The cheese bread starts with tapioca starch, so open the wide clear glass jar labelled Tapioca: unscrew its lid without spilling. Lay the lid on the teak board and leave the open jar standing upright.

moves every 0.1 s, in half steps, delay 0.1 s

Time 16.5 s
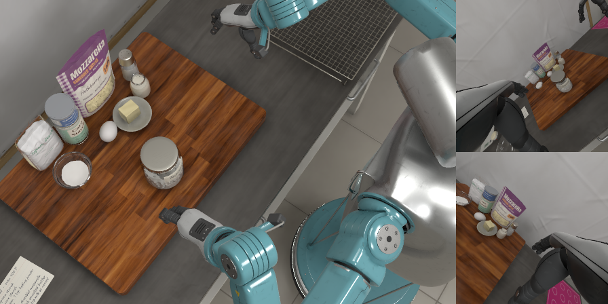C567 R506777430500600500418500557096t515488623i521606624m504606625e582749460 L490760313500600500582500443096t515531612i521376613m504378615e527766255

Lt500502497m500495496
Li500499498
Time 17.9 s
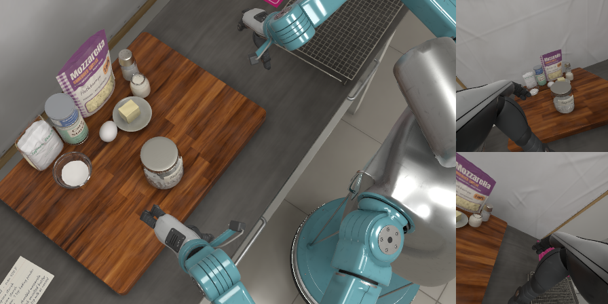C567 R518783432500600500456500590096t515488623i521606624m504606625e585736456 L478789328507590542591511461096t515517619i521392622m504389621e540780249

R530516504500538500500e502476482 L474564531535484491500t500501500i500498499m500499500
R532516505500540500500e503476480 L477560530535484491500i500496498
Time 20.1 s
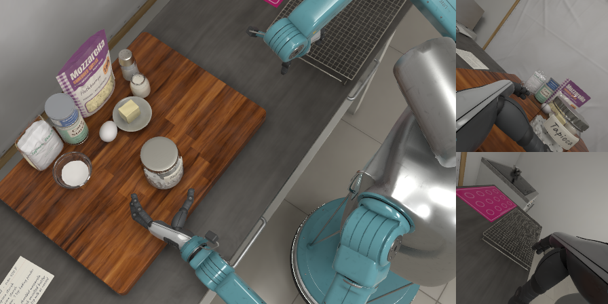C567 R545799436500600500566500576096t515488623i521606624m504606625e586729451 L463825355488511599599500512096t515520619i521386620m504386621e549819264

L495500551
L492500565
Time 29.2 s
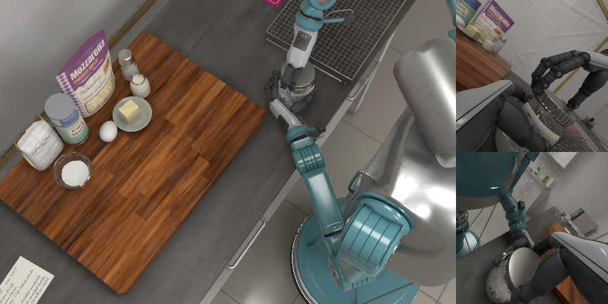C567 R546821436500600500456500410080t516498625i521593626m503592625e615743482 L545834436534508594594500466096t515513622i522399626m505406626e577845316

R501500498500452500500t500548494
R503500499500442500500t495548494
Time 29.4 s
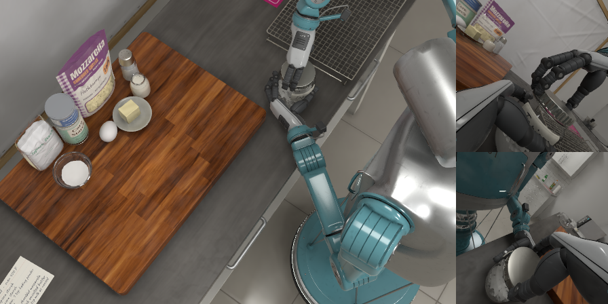C567 R545821436500600500468500405079t523498625i519593625m502591625e613745482 L545834436533508594594500467096t516513622i522399626m505406626e578845317

R505500498501432498500t489548494
R505500498501418498500t485547494
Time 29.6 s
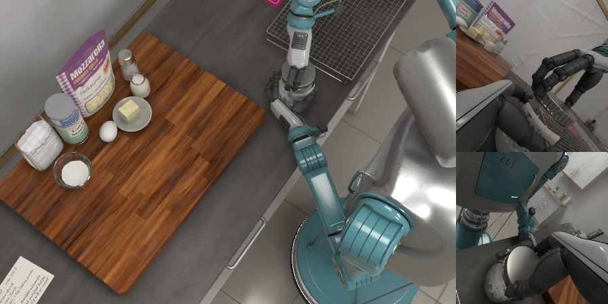C567 R545820436499600500487500401078t527499625i518593625m501591625e610748482 L545834436532508594595500468096t516513622i522399626m505406626e579845317

R503500499501406498500 L497502501t497463502i499531503
R502500501501402498500t487548494i502466497m504484498
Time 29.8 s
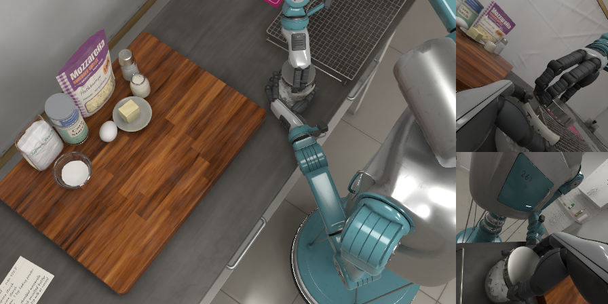C567 R546820436500600500516500401079t518498625i520593626m502592625e604751480 L545834436532508595595500468096t516513622i522399626m505406626e580845317

R498500499500404500500t496547494
R498498499502406501500e434502447
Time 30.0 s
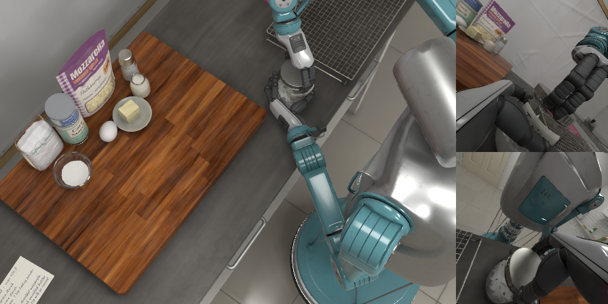C567 R546821436500600500549499413079t510499624i522593626m505593625e597753476 L544835436533508594594500467096t516513622i522399626m505406626e578845317

R496498499502406501500t503547495
R496498499502406501500
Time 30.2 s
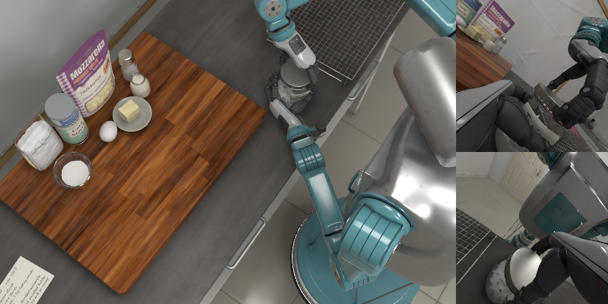C567 R546820436500600500575500434079t509499624i523593626m505593625e590754471 L544834436533508594594500467096t515513622i522399626m505406626e577845317

R496498499499406502500t505547495
R498498499499408502500
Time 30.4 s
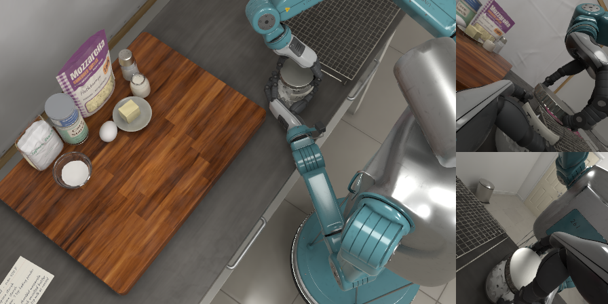C567 R546820436501600500593499463079t510499624i523593626m505593625e585754466 L544834436533508594594500466096t515513622i522399626m505406626e577844317

R496498499502408501500t506547495m499481498
R496498499502406501500
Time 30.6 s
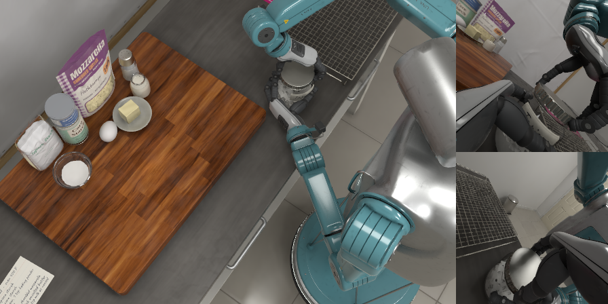C567 R546820436500600499599499487079t511499624i523593626m505593625e582754462 L544834436534508594594500466096t515513622i522399626m505406626e577844316

R496498499501406503500e489476477
R498498499501406503500t505547495
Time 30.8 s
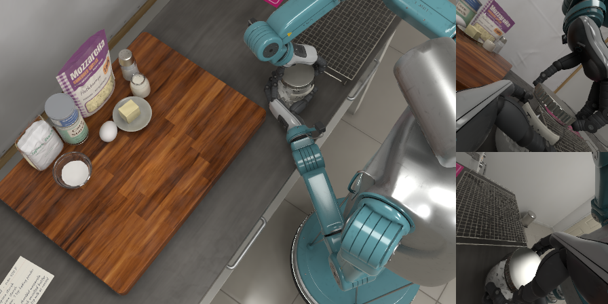C567 R546820436501600500596499529080t513499625i522593626m504593625e580753459 L544834436534508594594500466096t515513622i522399626m505406626e577844316

R498498499499406502500 Lt498464502i499532503
R496498499499408502500
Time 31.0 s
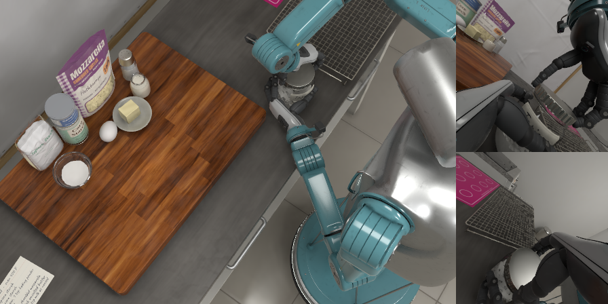C567 R546820436501600500581499559080t513498625i522593626m504593625e580750458 L544834436534508594594500466096t515513622i522399626m505406626e577845317

R496498499499408502500
R497498497499406502500
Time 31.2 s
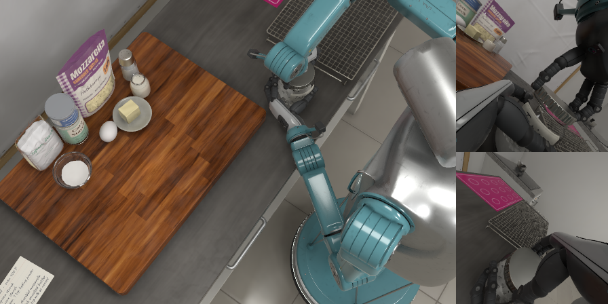C567 R546820437501600500557500582080t514498625i522593626m504593625e581748458 L544834436534508594594500466096t515513622i522399626m505406626e577845316

R497498497499406502500e529470521
R497498497499406502500
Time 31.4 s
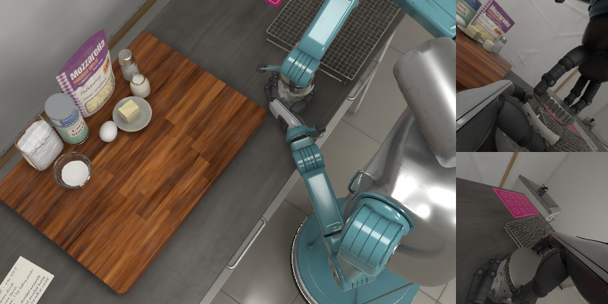C567 R546820437501600500526499596080t514498625i522593626m504593625e583746460 L544834436534508594594500466096t515513622i522399626m505406626e577845316

R497498497499406502500t505547495m501482498
R499498497497406501500
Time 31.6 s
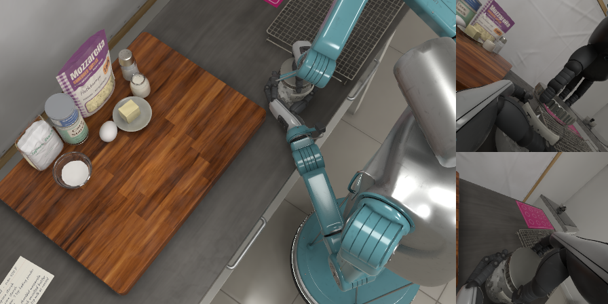C567 R546820437500600501493499600080t514498625i521593626m504593625e586743462 L544834436534508594594500466096t515513622i522399626m505406626e577845316

R499498497497406501500
R499498497497406501500e566490546
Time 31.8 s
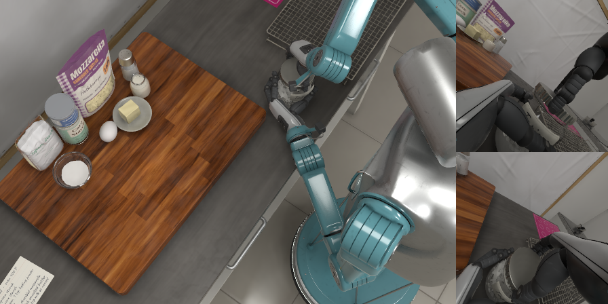C567 R546820437501600500461500592080t514498625i521593626m504593625e591742467 L544834436534508594594500466096t515513622i522399626m505406626e577845316

R499498496497406501500
R499498496498406499500
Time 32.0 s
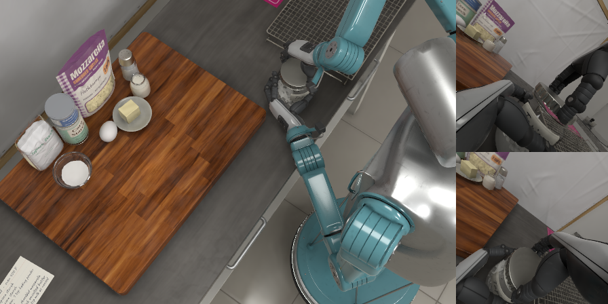C567 R546820437500600500432500574080t514498625i521593626m504593625e598741472 L544835436534508594594500466096t515513622i522399626m505406626e577845316

R499498497498406499500
R499498497497416501500e574508536
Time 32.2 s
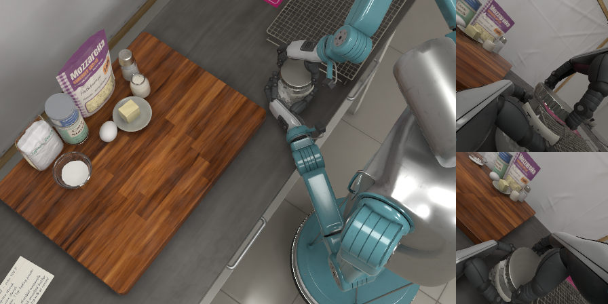C567 R546820437501600501412500547080t514498625i521593626m504593625e606741477 L544834436534508594594500466096t515513622i522399626m505406626e577845316

R501498498499430502500
R501492498499454502500
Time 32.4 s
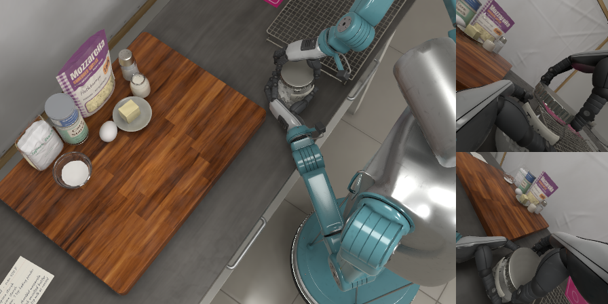C567 R546820436500600500402500519080t514498625i522593626m504593625e614742481 L544834436534508594594500466096t515513622i522399626m505406626e577845316

R501484498498480499500t506547495i498466496
R500484500
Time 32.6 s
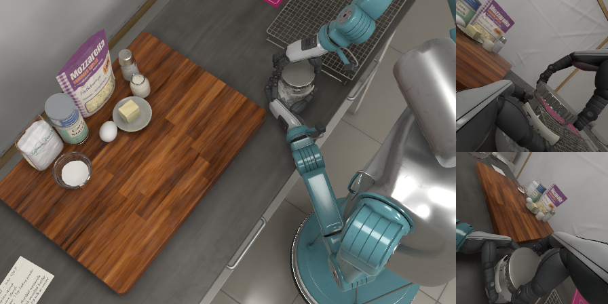C567 R546819436499600500400499505080t514498625i522593626m504593625e618742483 L544835436534508594594500466096t515513622i522399626m505406626e577845316

hold
R499498502500500500500
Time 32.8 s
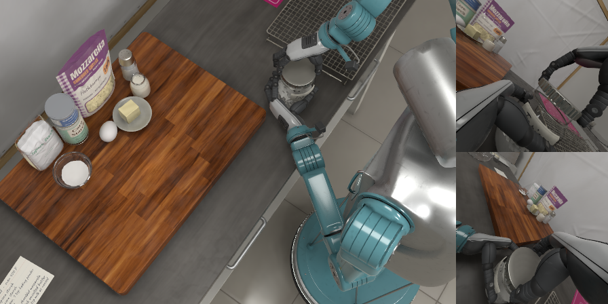C567 R546817436500600500400500505080t517498625i521592626m504592625e619741483 L545834436534508594594500466096t515513622i522399626m505406626e577845316

hold
hold
R500492500t501548495m501484498
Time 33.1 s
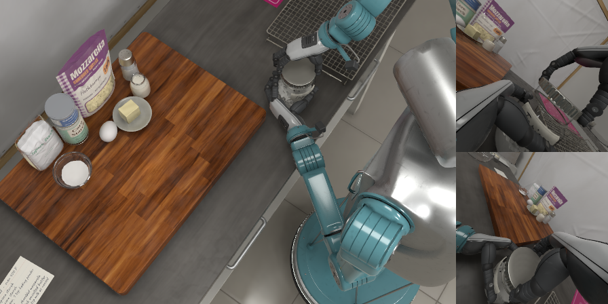C567 R546817436500600500400500504080t518498625i521592626m504592625e619741483 L545834436534508594594500466096t515513622i522399626m505406626e577845316

R500478500
R500462500 L499492502
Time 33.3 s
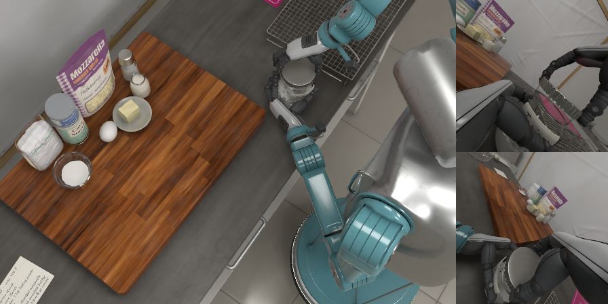C567 R546816436500600500400500504080t518498625i521592626m504592625e619741482 L545834436534508594594500466096t516513622i522399626m505406626e577845316

R500452500 L499480502
R500446500e519464488 L496456499
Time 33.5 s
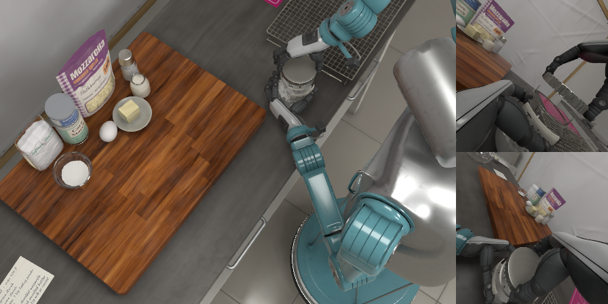C567 R546813436500600500400500504080t518498625i521592626m504592625e621739482 L545834436534508594594500466096t515513622i522399626m505406626e577845317

R500444500t500548495 L492434493t501464503i499533503m499520499
R500450500 L475432481
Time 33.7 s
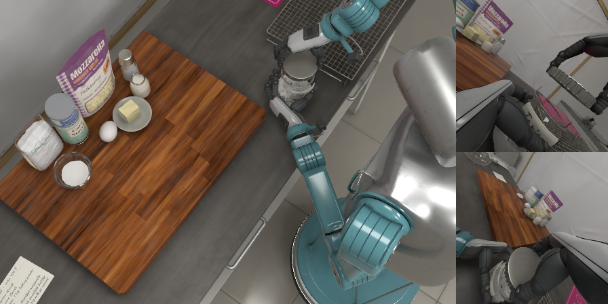C567 R546807436500600500400500504080t518498625i521592626m504592625e623735481 L544831436534509594594500466096t512513622i522399626m504406626e577845317

R502462501 L449448463500498500500t503464503
R500478500 L429468450500494500500
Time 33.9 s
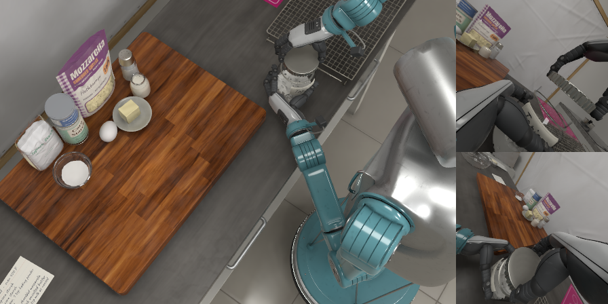C567 R546802436500600500400500504080t516498625i521592626m504592625e625732480 L542824434534508594594500466096t512514622i522400626m504406626e576845318

L420484443500490500500t504463502i499531502
R500498500 L419496440500488500500
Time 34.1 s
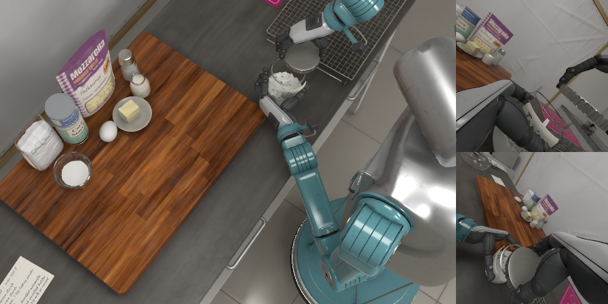C567 R546799436500600500400500504080t516498625i521592626m504592625e626731479 L535820429532509594595500468096t513514622i522400626m504406627e571845315

Rt500548495 L419498440502486501500e463494453
R489500494 L419498442502484501500e472494458
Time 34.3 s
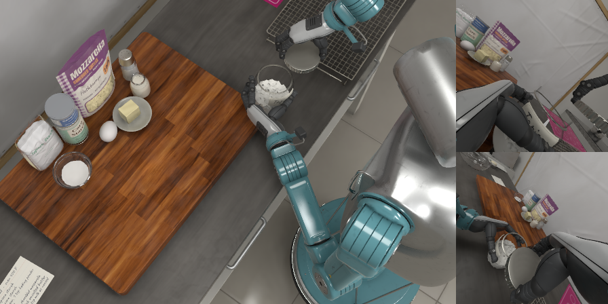C567 R546799436500600500400500504080t516498625i521592626m504592625e626731479 L526820423528509596596500472095t514514622i522400626m504406627e566845310

R473502486 L419498442500482500500e482494466
R457506477 L419498440500480500500e489494471
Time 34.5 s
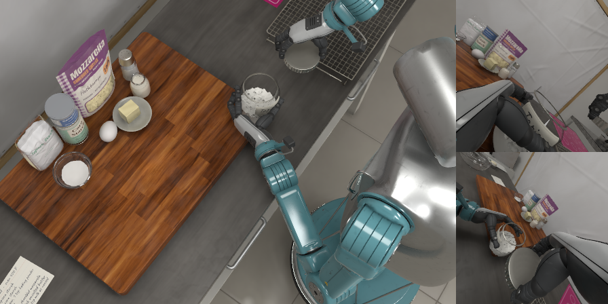C567 R545799436500600500400500505080t515498625i521592626m504592625e625731479 L517820417523508597597500477095t514513622i521400626m504406627e563844306

R443510469500498500500 L421500441500478500500e492494474
R432518464 L421500441500478500500t503464502i499532502
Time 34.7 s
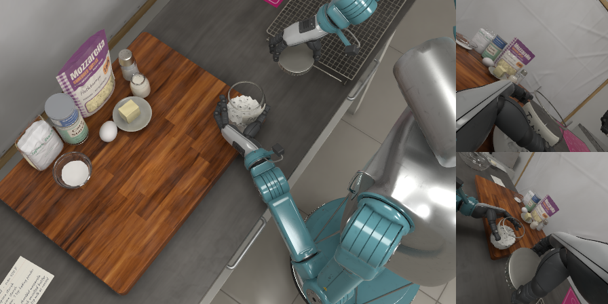C567 R541799434500600500400500504080t514498625i521592626m504592625e620730477 L509819410516508598599500484095t514513622i521400626m504406627e561843302

R425530461500498500500 L419498440500480500500
R421540460e412518461 L419498442500480500500
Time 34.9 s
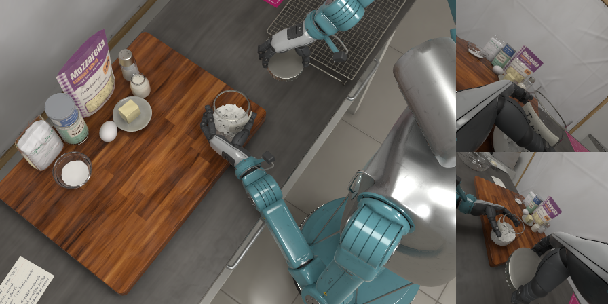C567 R534801430500600500400500504080t514498625i521592626m504592625e612730474 L500820404508508599600500492095t514513622i521400626m504406627e560842300

R423548460499498502500e416526460 L419500442500480500500
R428558462501496503500e422536462 L420498443500482500500
